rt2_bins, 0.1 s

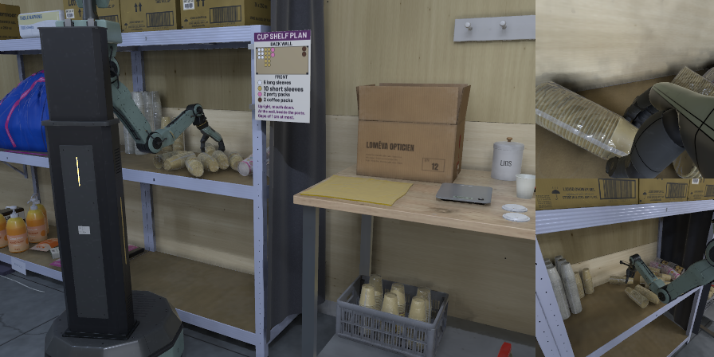R 682 -298 871, 19 24 -95, 34 -92 -17, 56, tips 20 18 149, 27 95 150, 5 92 150, -16 89 145. Base. Camera -1814 -900 1326, 97 11 -23, 11 -99 -1

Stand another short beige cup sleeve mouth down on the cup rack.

0 128 127 138 128 128 130 163 128 128 128 128 128 128 128 128 128 128 128 128 128 128 128
